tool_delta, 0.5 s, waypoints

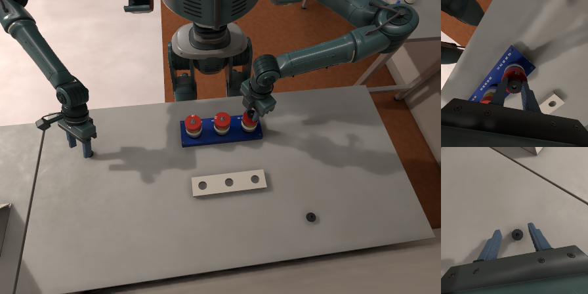R -443 725 297, -26 87 -42, -84 1 54, 56. L 129 667 410, -1 100 0, 57 0 -82, 28. Base. Camera 787, 3 92 39, 100 -3 0

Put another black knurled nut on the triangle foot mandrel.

R500500500 L499499500501499500515 B500500500
